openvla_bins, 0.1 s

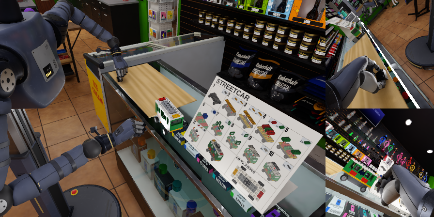R -74 88 917, 77 18 61, 44 -84 -32, 0, tips 21 44 80, 17 46 124, 6 43 74, -10 40 66, -22 39 60. L -271 -189 1398, 0 82 58, -45 -52 73, 13, tips 15 -28 124, 17 -68 125, 6 -44 72, -10 -40 64, -21 -39 58. Base. Camera 674, 0 -82 -58

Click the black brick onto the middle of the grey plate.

128 128 128 128 128 128 0 128 128 128 128 128 128 128 128 128 128 128 128 128 128 128 128 128 128 128 128 128 1 128 128 128 128 128 128 128 128 127 128 128 127 128 128 127 128 128 128
